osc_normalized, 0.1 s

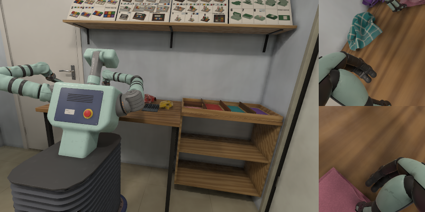R 532 119 837, 0 -45 -89, 0 89 -45, 28, tips 12 19 105, 18 60 106, 3 60 105. L 391 401 900, 0 0 -100, -94 34 0, 44, tips 13 -11 104, 18 -67 105, 4 -67 105. Base. Camera -641 -480 1158, 95 13 -27, 15 -99 6

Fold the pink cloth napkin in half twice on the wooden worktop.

[0.003, -0.016, 0.045, 0.092, -0.011, 0.000, 0.18, -0.001, -0.013, 0.000, 0.000, 0.015, 0.000, 0.000, 0.015, 0.000, 0.000, 0.000, 0.000, 0.000, 0.000, 0.000, -0.08, 0.000, 0.000, 0.000, 0.000, 0.000, 0.000, 0.000, 0.000, 0.000, 0.000, 0.000, 0.000]
